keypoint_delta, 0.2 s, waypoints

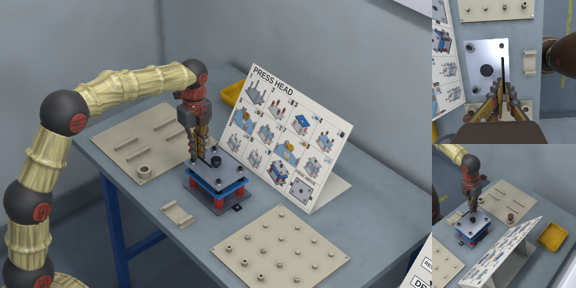R -73 1320 1497, 1 100 -3, -78 -1 -63, 5. Base. Camera 1470, -1 65 76, 100 1 0

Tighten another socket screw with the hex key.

R498498501499500495506500501 B500500500
